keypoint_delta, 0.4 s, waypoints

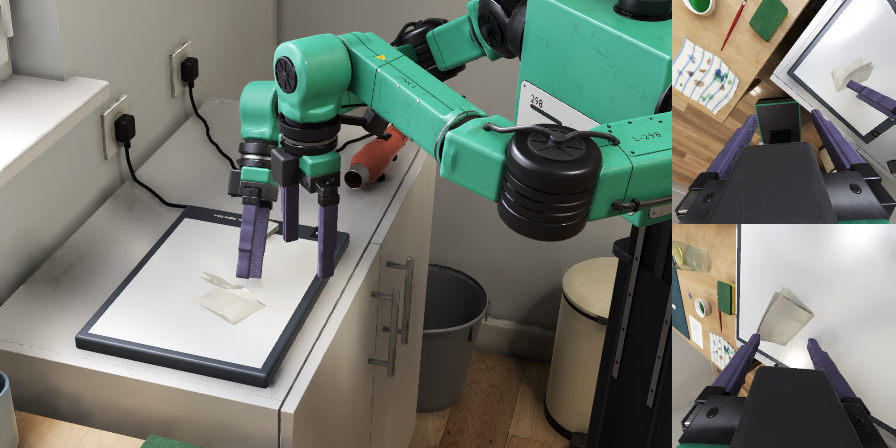R -95 830 1301, -9 85 -52, 14 53 84, 70. L -14 692 1134, 0 100 0, -48 0 88, 80. Camera 896, 1 50 87, 100 -3 0

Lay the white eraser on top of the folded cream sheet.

R498485491505531530508504543 L500500500500500500500500500
